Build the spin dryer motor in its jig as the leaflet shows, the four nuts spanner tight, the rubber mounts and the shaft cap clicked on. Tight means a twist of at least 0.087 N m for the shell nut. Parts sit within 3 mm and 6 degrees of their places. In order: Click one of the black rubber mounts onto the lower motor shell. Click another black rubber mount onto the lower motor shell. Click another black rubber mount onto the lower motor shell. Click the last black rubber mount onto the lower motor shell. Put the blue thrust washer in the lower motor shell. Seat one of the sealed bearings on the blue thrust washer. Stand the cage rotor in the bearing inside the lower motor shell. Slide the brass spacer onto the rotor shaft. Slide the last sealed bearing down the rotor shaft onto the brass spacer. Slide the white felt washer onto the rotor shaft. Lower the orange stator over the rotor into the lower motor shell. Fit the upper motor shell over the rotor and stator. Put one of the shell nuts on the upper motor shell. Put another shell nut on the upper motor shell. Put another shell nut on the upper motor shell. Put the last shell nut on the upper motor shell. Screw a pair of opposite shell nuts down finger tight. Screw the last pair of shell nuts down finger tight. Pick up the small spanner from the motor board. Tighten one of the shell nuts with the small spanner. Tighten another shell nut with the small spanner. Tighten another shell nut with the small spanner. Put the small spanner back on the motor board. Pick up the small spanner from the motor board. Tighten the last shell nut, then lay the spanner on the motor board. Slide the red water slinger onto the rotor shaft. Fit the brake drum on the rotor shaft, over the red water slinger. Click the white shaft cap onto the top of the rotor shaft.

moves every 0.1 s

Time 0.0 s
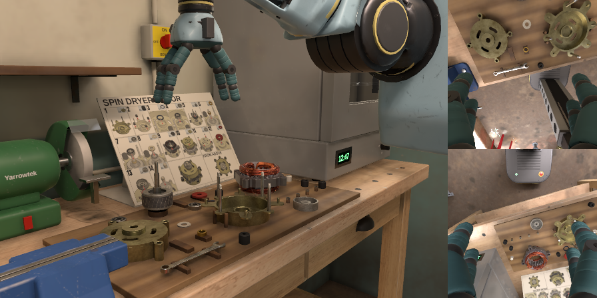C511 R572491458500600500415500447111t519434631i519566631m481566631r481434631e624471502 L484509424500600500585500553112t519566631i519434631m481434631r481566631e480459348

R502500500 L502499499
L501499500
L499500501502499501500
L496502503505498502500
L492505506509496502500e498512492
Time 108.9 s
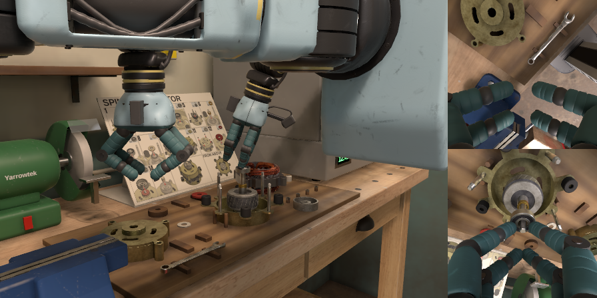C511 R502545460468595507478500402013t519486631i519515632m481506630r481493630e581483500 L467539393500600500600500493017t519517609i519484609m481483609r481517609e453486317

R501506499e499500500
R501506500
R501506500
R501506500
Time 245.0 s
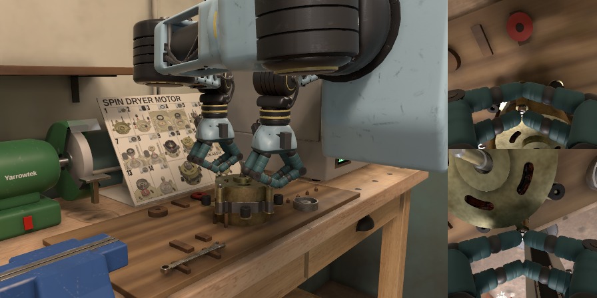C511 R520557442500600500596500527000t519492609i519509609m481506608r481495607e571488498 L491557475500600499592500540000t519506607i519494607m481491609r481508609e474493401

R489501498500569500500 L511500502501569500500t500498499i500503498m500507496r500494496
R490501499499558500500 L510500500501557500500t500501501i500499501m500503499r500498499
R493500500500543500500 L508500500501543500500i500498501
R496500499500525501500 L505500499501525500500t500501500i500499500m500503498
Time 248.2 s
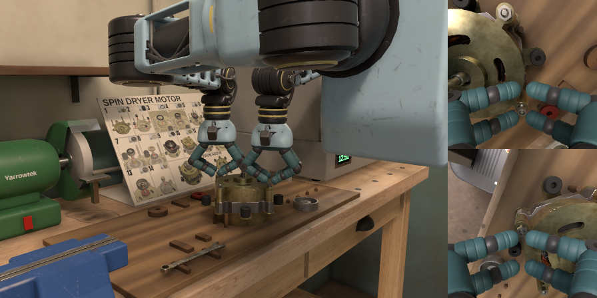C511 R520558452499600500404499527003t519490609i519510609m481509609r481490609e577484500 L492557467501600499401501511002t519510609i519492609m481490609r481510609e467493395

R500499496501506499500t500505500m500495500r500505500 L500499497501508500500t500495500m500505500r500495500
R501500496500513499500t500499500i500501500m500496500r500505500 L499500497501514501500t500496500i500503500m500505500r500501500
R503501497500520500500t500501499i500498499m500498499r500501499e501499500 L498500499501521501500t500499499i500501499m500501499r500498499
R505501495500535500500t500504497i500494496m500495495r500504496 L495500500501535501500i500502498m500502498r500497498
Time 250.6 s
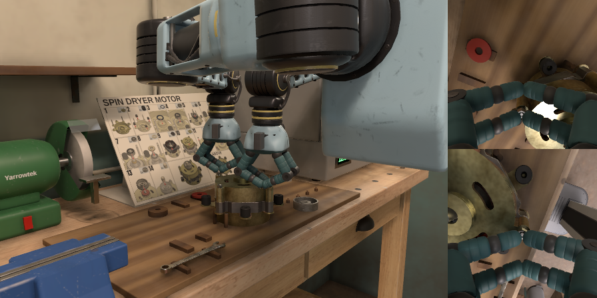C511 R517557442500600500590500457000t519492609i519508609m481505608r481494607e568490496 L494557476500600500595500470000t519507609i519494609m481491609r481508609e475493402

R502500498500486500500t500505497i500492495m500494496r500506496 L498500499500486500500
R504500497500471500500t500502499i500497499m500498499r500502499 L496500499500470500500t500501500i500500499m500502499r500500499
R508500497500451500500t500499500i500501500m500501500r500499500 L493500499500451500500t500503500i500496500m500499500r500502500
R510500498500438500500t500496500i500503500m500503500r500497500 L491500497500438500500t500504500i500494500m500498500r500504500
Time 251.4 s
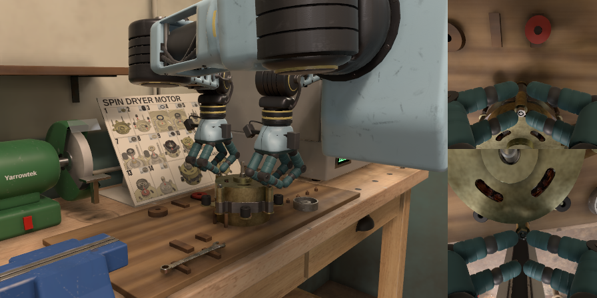C511 R522558443500600500570500571007t519489609i519512609m481509608r481491607e572488498 L489558474500600500559500581007t519512609i519488609m481488609r481511609e473493400

R507500509500427500500m500503501r500498501 L495499488500427500500
R505500510500426500500 L497499487500426500500
R502500511500426500500e509490502 L501500487500426500500
R499499511500426499500r500499501e506489502 L503500487499426500500m500501500
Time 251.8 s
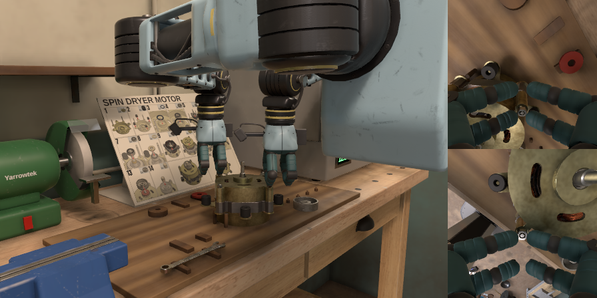C511 R523558447500600500489500599007t519489609i519512609m481511609r481489608e576487499 L488557470500600501475499597007t519512609i519488609m481488609r481512609e469493396

R497499510500427499500e502490500 L505500488499427499500
R494499508500427499500 L507499489499427499500
R492500507500427500500 L509499491500427500500
R491499506500430500500 L510499493500430500500
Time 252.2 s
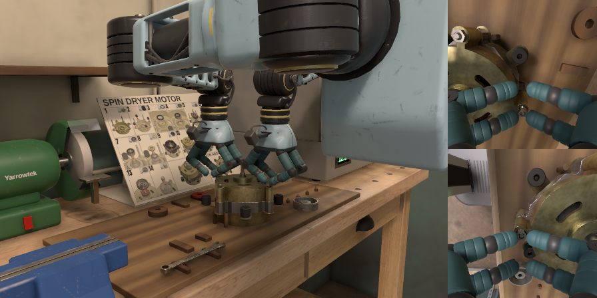C511 R521558451500600500417500556007t519489609i519512609m481511609r481489609e576484499 L491557467500600500410500544007t519512609i519488609m481489609r481512609e467493394

R494499503500451500500 L508499495500451500500
R497499501501474500500 L505500497499474499500
L505500499i500498501
Rm500503501 Li500496501
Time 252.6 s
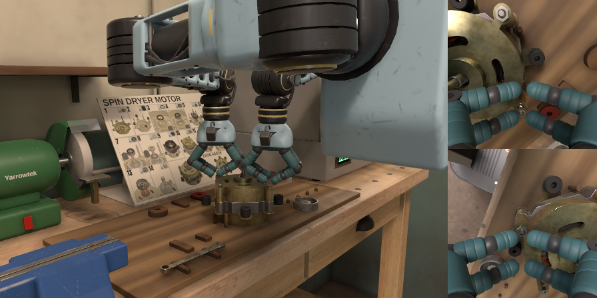C511 R520558452499600500404499526007t519489609i519512609m481510608r481489609e577484499 L492558467501600499401501512004t519512609i519491608m481489609r481512609e466493394

L503499497501500501500i500495501
hold
Rm500504501 Li500495501
Li500495502
R499499497500500499500t500505500i500495500m500497501r500505500 Lt500495500i500502501m500505500r500495500
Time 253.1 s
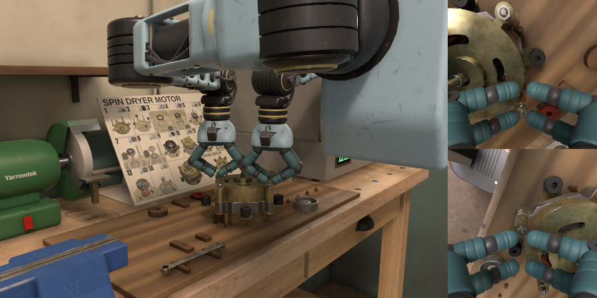C511 R520558452499600500404499526007t519489609i519512609m481510608r481489609e576484499 L492558467501600500401501511006t519512609i519490609m481489609r481512609e467493394

R499499496500502499500m500496501 L502499497501504501500i500504501
R500499496500506499500t500505500m500496500r500505500 L501499497501508501500t500495500i500505500m500505500r500495500
R501500496500512500500t500499500i500495500m500496500r500504500 L499500497501514500500t500499500i500501500m500501500r500499500
R502501496501520500500t500502498i500498498m500498498r500502498 L498500497500522500500t500499499i500502498m500503497r500497497
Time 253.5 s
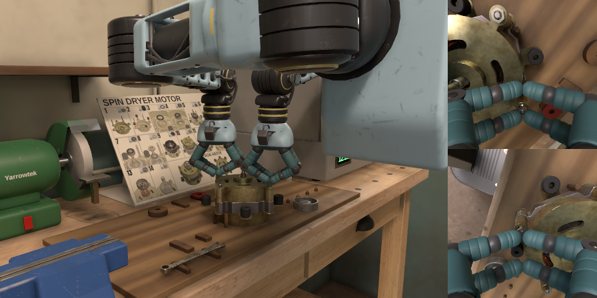C511 R520557451499600500406500534000t519491609i519508609m481507610r481493609e576484499 L492557467501600500402501520000t519507609i519493609m481492610r481509610e467493394

R504501495501535500500t500504496i500494495m500495495r500505495e501500501 L496501499500536500500t500500499i500500498m500502498r500497498
R507501493500549500500t500507494i500492492m500491492r500508492 L494501502501550500500t500499498i500502497m500504497r500495497
R507501491500562500500t500507495i500491493r500508493 L493500504501562500500t500500499i500501499m500502498r500496498
R506500489500568500500 L493500507501568500500t500499499i500502498m500504497r500495497
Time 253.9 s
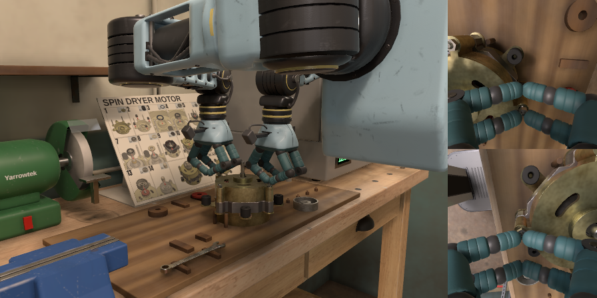C511 R522557450500600500440500580000t519491608i519508608m481505607r481494607e577484500 L489557468501600500429501571000t519507608i519493608m481492609r481510609e467493395

R504500487500572500500e495504499 L495500509501572501500t500500501i500501500m500502498r500497498
R502500486500573500500e492503498 L496500510501573501500r500497498
R499500486500573500500 L499500510501573501500
R497500487500573500500 L501500510501573500500t500499499i500502499m500504498r500496498
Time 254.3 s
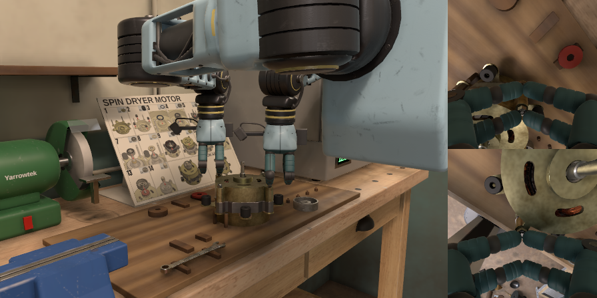C511 R523557446500600500521500598000t519492608i519508609m481505607r481494607e575486499 L488557471500600500508500600000t519507609i519493608m481491609r481508609e469493397

R494500488500573500500 L503500510501572500500t500496497i500506496m500508495r500492495
R492500489500573500500 L505500509501572500500t500494495i500508493m500510492r500490493
R490500491500573501500e489507496 L507500508501572500500t500498498i500504497m500506496r500494496
R489501493500573501500e489505496 L509500507501572500500t500501501i500499500m500503498r500498499
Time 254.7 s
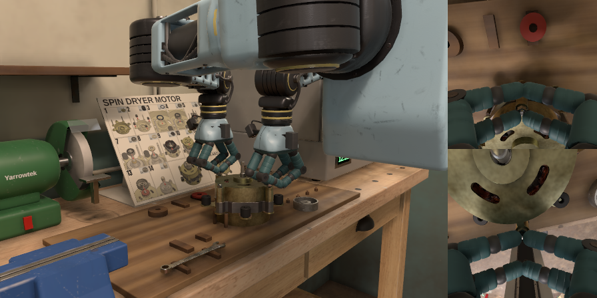C511 R521557442500600500588500548000t519492608i519508609m481505607r481494607e571488498 L490557475501600500581500559000t519506607i519495607m481491609r481508609e473493400

R488501496500573501500e490504496 L511500504501572500500t500502501i500498500
R488500498500571501500 L511500502501569500500
R490500499500559500500 L510500501500558500500
R493500500500544500500 L508500500500543500500t500497498i500504497m500507496r500495496
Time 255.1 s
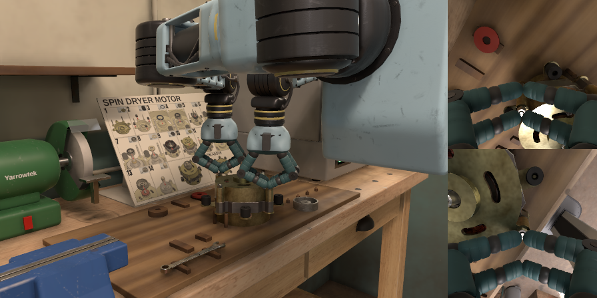C511 R517558442500600500596500473000t519492608i519509609m481505607r481494607e569490497 L493557476500600500599500485000t519508608i519493608m481491609r481508609e475493402

R496500500500526500500 L505500499500525500500t500494497i500508495m500510493r500492494
R498500499 Lt500494496i500508494m500511492r500491493
L502500499t500498499i500503498m500507495r500495496
Lt500502501i500498501m500503498r500499499
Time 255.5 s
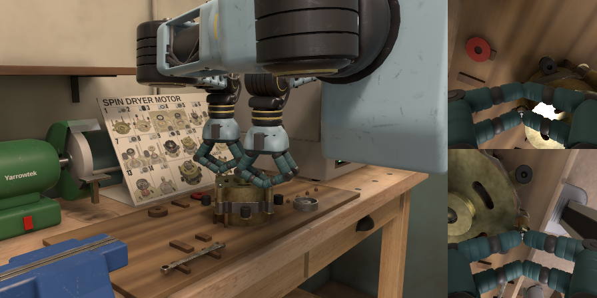C511 R516558442500600500591500458000t519492608i519509609m481505607r481494607e568490496 L494557476500600500595500470000t519507608i519494607m481491609r481508609e475493402

hold
R500500498500498501500t500505497i500492494m500494496r500506496 L501500499501497500500t500502500
R502500498500487501500t500502499i500497498m500498499r500502499 L499500499501486500500t500502500i500498501m500502499r500500499
R504500497500472500500t500499500i500501500m500501500r500499500 L496500499500471500500t500503501i500496501m500499500r500502500
R507500497500453500500t500496500i500503500m500503500r500497500 L493500498500452500500t500504501i500495501m500498500r500504500
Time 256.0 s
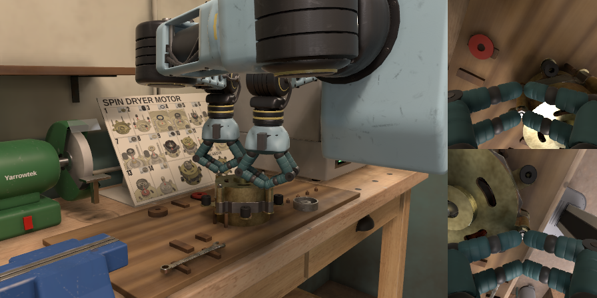C511 R517558442500600500596500470001t519492608i519509609m481506608r481494608e568490497 L493557476500600500599500483002t519509608i519491608m481491609r481508608e475493402

R510500498500439499500i500503500 L491500497500438500500i500496501m500497500r500504501
R512500501500431499500t500498500e508494503 L490500495500430500500t500501500i500498501
R512500503500428499500m500502500r500498500e509491504 L490500493500427500500m500498500
R510500505500427500500m500503500r500498500 L491499491500427500500m500499500
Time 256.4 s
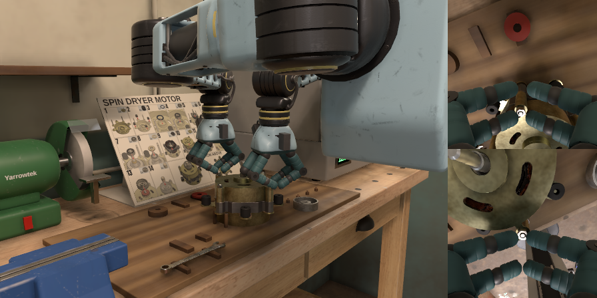C511 R520558443500600500589500545006t519489609i519512609m481509608r481491608e571488498 L490557475501600500582500557008t519512609i519488609m481488609r481512609e473493400

R509500507500426500500m500503501r500497501 L493500489500426500500
R506499509500426500500t500499500 L495499488500426500500
R505499510500426499500 L497499487499426500500m500501500
R502500510500427499500r500499501e507493502 L500499487499427500500
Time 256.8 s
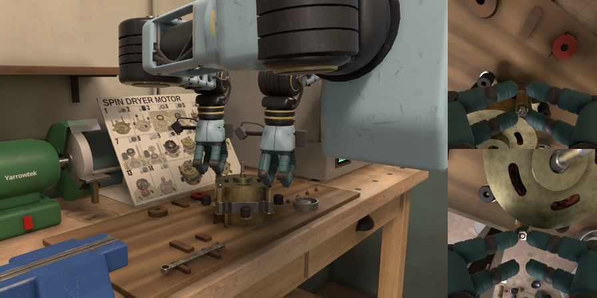C511 R523558446500600500522500598007t519488609i519512609m481511609r481489608e575486499 L488558471500600501508499600008t519512609i519488609m481488609r481512609e469493397

R500500510500427499500 L503499487499427500500
R497500510500427500500 L506500488500427500500
R495500509500426500500 L508500489500427500500
R492499508500426500500 L509500491500426499500
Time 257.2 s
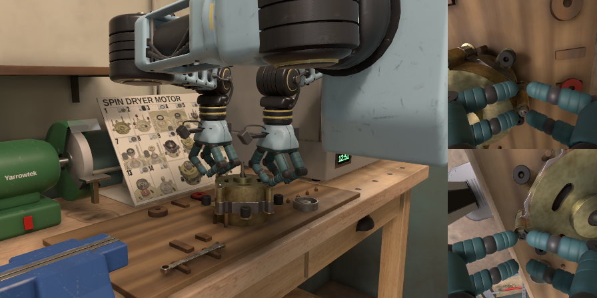C511 R522558449500600500439500580007t519488609i519512609m481511609r481488609e577484499 L490558468500600501429499570008t519512609i519488609m481488609r481512609e467492395

R491499506500431500500 L510499493500430499500
R493499503500451500500 L507500495499451499500
L504500497499475500500
L505500499
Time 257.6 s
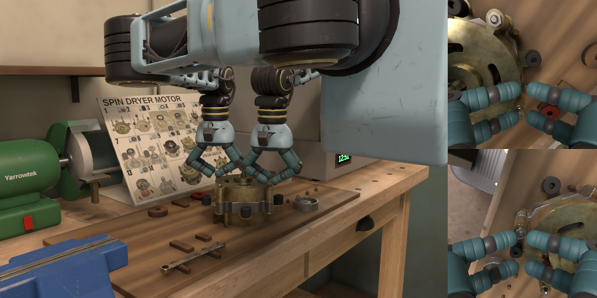C511 R520558452500600500404500529007t519488609i519512609m481510608r481488609e577484500 L491558466501600500401501514004t519512609i519491608m481489609r481512609e466493394

R499500497501497500500m500503501 L505499499500498501500
Li500495501
Rm500504501
R499499496t500504500i500495500m500497501r500505500 Lt500495500i500503501m500505500r500495500
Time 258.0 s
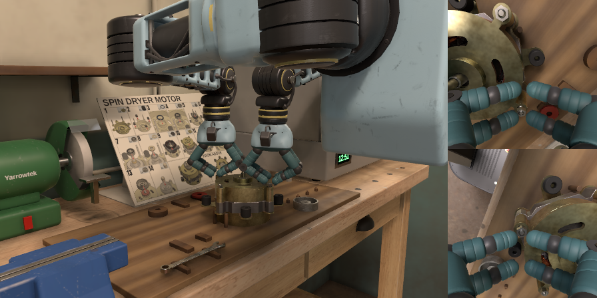C511 R520558452499600500404499527007t519488609i519512609m481510608r481488609e576484499 L492558467501600500401501512004t519512609i519491608m481488609r481512609e467493394

R499499496500502499500m500496501 L503499497501503500500i500504501
R500499496500506499500t500504500m500495500r500505500 L502499497501507500500t500495500i500504501m500505500r500495500
R501499496500512499500t500500501i500500501m500498500 L500500497501514500500i500501500
R503500496501520499500t500502499i500497498m500497497r500503497 L498501498500522501500t500499499i500501498m500502498r500497498
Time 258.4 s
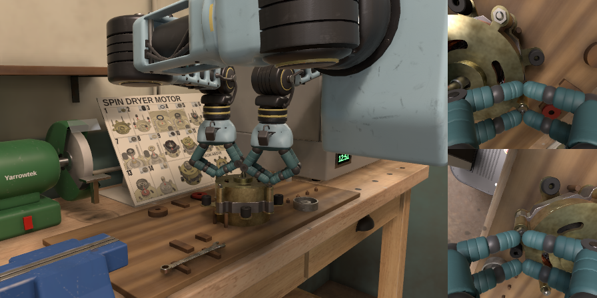C511 R520557451500600500405500532001t519491609i519508609m481507609r481493609e576484499 L492557466501600500402501518000t519507610i519494610m481492610r481509610e466493394

R505501495501534500500t500502498i500496497m500496496r500504496 L496501500500536501500
R507501494501548500500t500504497i500494496m500495496r500505496 L494501502500549501500i500502498
R507500492500561500500m500495496 L493501504500561500500r500497498
R507500489500568500500t500505498i500494496m500494497r500506497e498505500 L493500506500568500500
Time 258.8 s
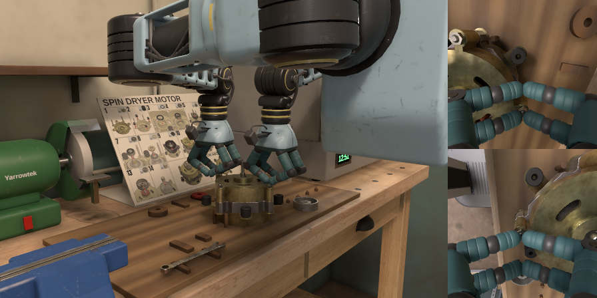C511 R522558450500600500433500574001t519491608i519508609m481506608r481494608e577485500 L490557467500600500422500563000t519507609i519494609m481492609r481509609e467492395

R505500488500571500500t500505497i500493495m500494496r500506496e495503499 L495500508501572500500
R503500487500572500500i500492495 L497500509501573500500
R500501486500572500500i500491494m500493495r500507495 L499500510501574500500
R498501486500572501500t500506496i500491493m500492494r500508494 L501500510501574501500
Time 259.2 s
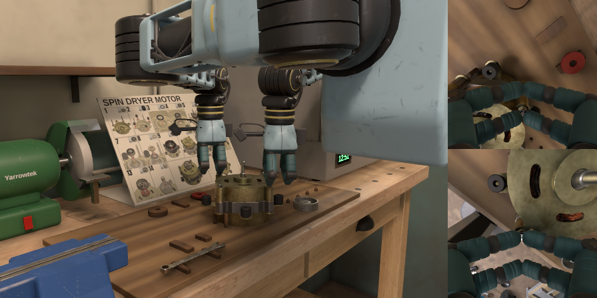C511 R523558446500600500511500599000t519491609i519508609m481505608r481494608e575487499 L488557471501600500496500600000t519507609i519494609m481492609r481509609e469492397

R495501487500572501500 L504500510501573501500
R493501488500572500500i500490492m500492493 L506500509501572500500
R491500490500572500500 L508500508501572500500
R490500492500572500500e489506496 L509500506501572500500
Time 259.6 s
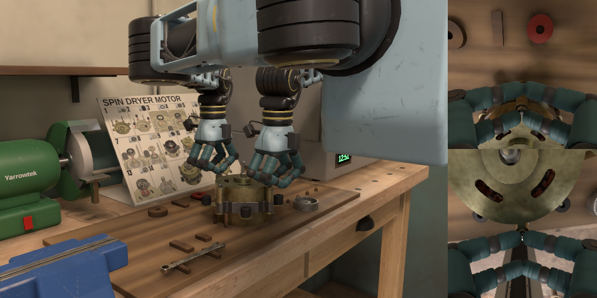C511 R521558443500600500583500556000t519492609i519508609m481505608r481494608e572490498 L490558474500600499574500567000t519507609i519494609m481491609r481508609e473492400

R489500494500572501500 L511500504501572500500
R488500496500569501500 L511500502501570500500
R490500498500558501500 L510500500501558500500
R492500498500543500500 L508500499501543500500
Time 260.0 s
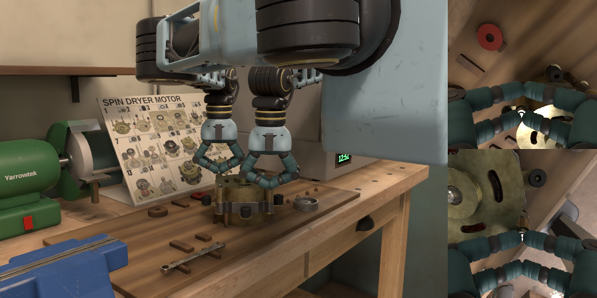C511 R518558442500600500598500478000t519492609i519508609m481505608r481494608e569492497 L493558476500600500600500492000t519507609i519494609m481491609r481508609e475492402

R495500498500525500500 L505500498500524500500
L503500498500511500500
hold
hold
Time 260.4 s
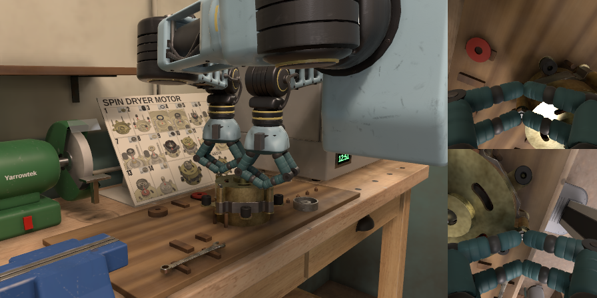C511 R517558443500600500590500457000t519492609i519508609m481505608r481494608e569493496 L494558476500600500595500470000t519507609i519494609m481491609r481508609e475492402

hold
R501501496500486500500t500503498i500494496m500496497r500504497 L499500499500486499500t500500499i500501499m500502499r500499499
R503501495500470500500t500501500i500501500m500499500r500499500 L496500500500470499500t500502500i500498500m500500499r500501500
R506501495500451500500t500498500i500502500m500502500r500498500 L493500499500451499500t500504500i500495500m500498500r500503500
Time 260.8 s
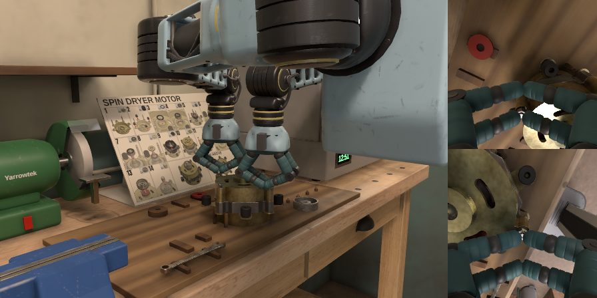C511 R517558442500600500595500469001t519492609i519509609m481505608r481494608e569493497 L494558476500600500599500483000t519508609i519494609m481490609r481508608e475492402

R509501497500438500500t500496500i500504500m500503500r500497500e505492503 L490500497500437500500i500494500m500498500r500504500
R511500500500430500500e507491503 L489499495500429501500m500498500
R511500503500427500500t500498500e509489504 L490499493500427501500
R510500506500426499500 L492499491500427500500
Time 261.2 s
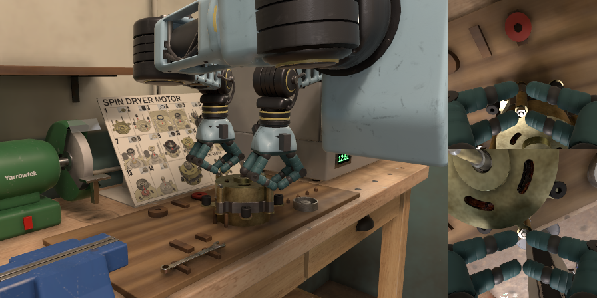C511 R520558442500600500589500545007t519488609i519512608m481508608r481491608e571490497 L490558475500600500582500557007t519511609i519488609m481488609r481511609e474492401

R509500507500426499500 L493500489500426500500
R507499509500426499500 L495500488500426500500
R505499509500427500500 L497500487500426500500
R502499510500427500500 L501499487500427500500
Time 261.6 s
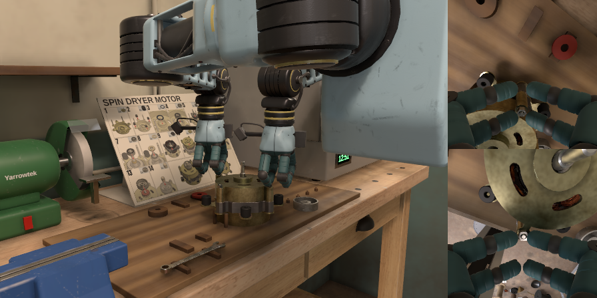C511 R523558445500600500522500598008t519488609i519512608m481508608r481491608e575487499 L488558471500600500508500600007t519511609i519488609m481488609r481512609e470492397

R499500510500427500500i500499500m500503500r500498500 L503499487499427500500
R496500511500426499500e503492501 L505499488499426500500e496501497
R494500510500426499500m500503501r500498501e500492500 L507499490499426500500e498501499
R492499508501426500500i500500501e496492498 L509500491500426500500
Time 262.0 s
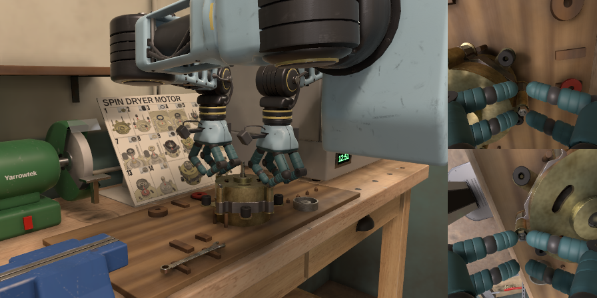C511 R522558449500600500439500579007t519488609i519512608m481511608r481489608e576485499 L490557468500600500428500570007t519511609i519488609m481488609r481512609e467492395

R492499505500431500500 L510500493500431499500
R494499503500451500500 L508499495500451499500
L504499497500474499500
R498500499500491500500 Li500498501
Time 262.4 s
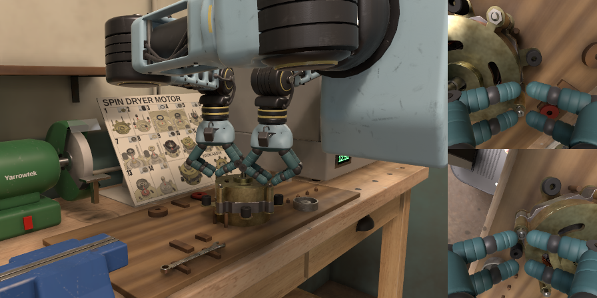C511 R520558451500600500404500528007t519488609i519512609m481509608r481489609e577484499 L491558467501600500401501513004t519511609i519491608m481488609r481512609e466493394

Rm500503501 L505500498
R498499496501499499500 Li500496501
R498499496t500504501i500495500m500496501r500505500 L501500496500501501500t500495500i500503501m500505500r500496500
R499499496501502500500 L500499496500504501500i500504501
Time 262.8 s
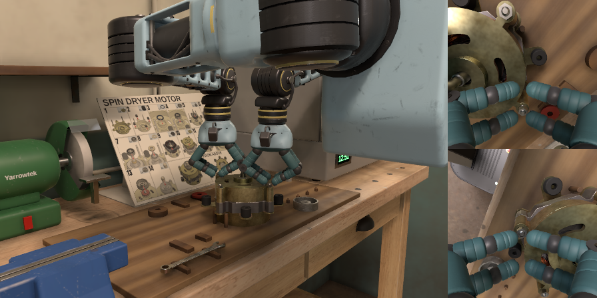C511 R520558452500600500404500527006t519489609i519511609m481510609r481489609e576484499 L492558467501600500401501511004t519511609i519490609m481488609r481511609e467493394

R500499496501506500500t500505500i500495500m500495500r500505500 L500499497500508501500t500495500m500505500r500496500
R501500496501512500500t500501499i500499499m500499499r500500499 L499500497501514500500t500496500i500504500m500505500r500501500
R502501497500520499500t500502498i500497497m500497497r500503497 L498500498501521500500t500499499i500501499m500501499r500498499
R504501495500535499500i500496496m500496496r500504496 L496500500501535500500i500501498m500501498r500498498
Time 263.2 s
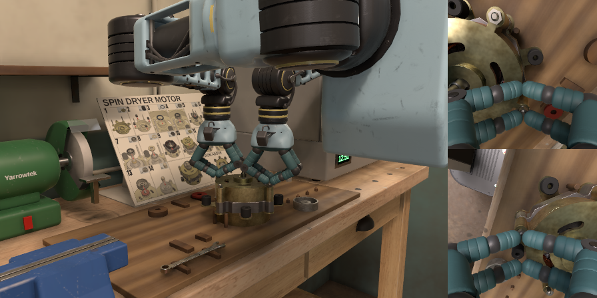C511 R520558451499600500407500537001t519491609i519508609m481506609r481492609e576484499 L492557466501600500403501523000t519506610i519494610m481493609r481510609e467493394

R506501494500549500500t500504498i500495497m500495497r500505497 L493500502501549500500t500498498i500503497m500502498r500495498
R507500491501561500500m500495497r500505497 L493500505501561500500
R507501489500568500500i500494496m500495496e497505499 L493500507501568501500t500498499
R505501488500572500500t500505497i500493496m500494496r500506496e494503499 L495500509501571501500
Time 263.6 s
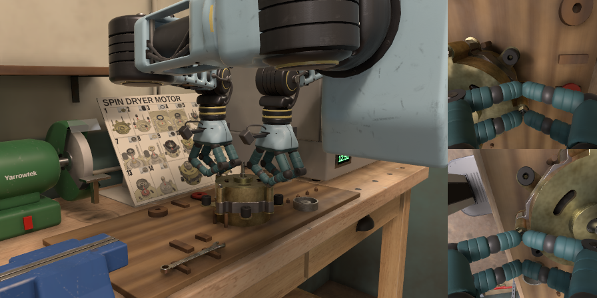C511 R522558449500600500449500586000t519492609i519508609m481505608r481494608e576486499 L489558468501600500437501577000t519506609i519494609m481492609r481509609e467492395

R503501487500573500500i500492495 L496500509501573501500
R500501486500573500500i500491494m500493495r500507495 L499500510500573500500
R498501486500573500500 L501500510500572500500t500499499
R495501486500573500500t500506496i500490493m500492494r500508494 L504500510501572500500i500502498
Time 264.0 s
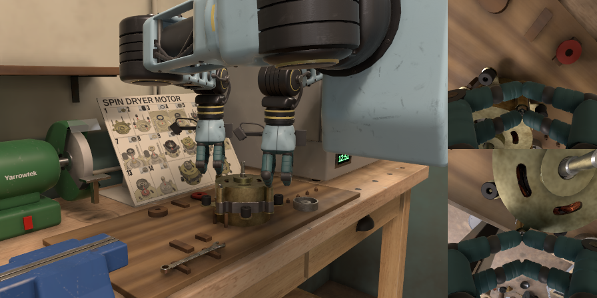C511 R523558445500600500532500595000t519492609i519508609m481505608r481494608e574487499 L488558472501600499518501598000t519506609i519494609m481491609r481508609e471492398

R493501487500572500500 L506500509502572500500
R491501489500572500500 L508500508502572500500
R490501491500572501500e488506495 L509500506501572500500i500502499
R489501493500573501500 L511500504501572500500
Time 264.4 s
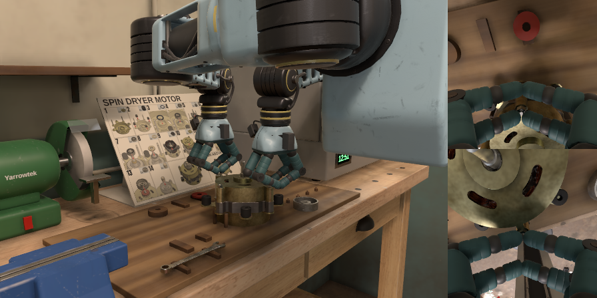C511 R520558443500600500592500538000t519492609i519509609m481505608r481494608e571490497 L491558475501600500586500550000t519506609i519494609m481491610r481507609e474492401

R488501495500570501500 L512500502501569500500
R490500496500559500500 L510500501501557500500
R492500497500544500500 L508500499501543500500
R495501497500526500500 L505500498501525500500
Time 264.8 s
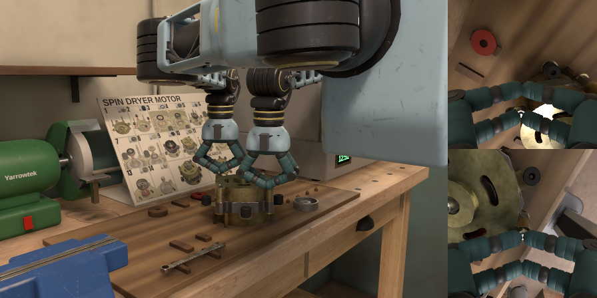C511 R517558442500600500594500467000t519492609i519509609m481505608r481494608e569492497 L494558476500600500598500481000t519506609i519494609m481491610r481507609e475492402

L503500498
Lt500500499
hold
hold
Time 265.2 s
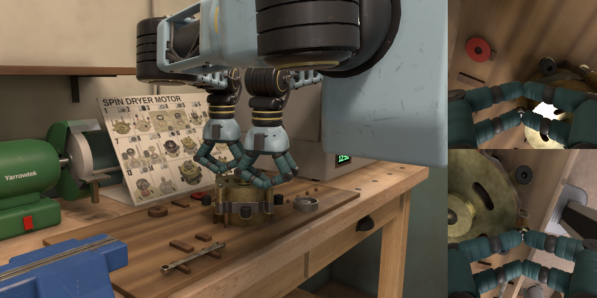C511 R517558443500600500591500458000t519492609i519509609m481505608r481494608e568493496 L494558476500600500596500471000t519507608i519494609m481491610r481507609e475492402

R501500496500486501500t500503498i500494496m500496497r500504497 L499500499500486500500i500501499m500504498r500499499
R503500495500471500500t500501500i500500501m500500501r500500499 L496500499500470500500t500502501i500497500m500501499r500501500
R507500496500452500500t500498500i500502500m500502500r500498500 L493500498500451500500t500505501i500494500m500499499r500504500
R509501497500439500500t500496500i500504500m500503500r500497500 L491500497500438500500t500506501i500494501m500498500
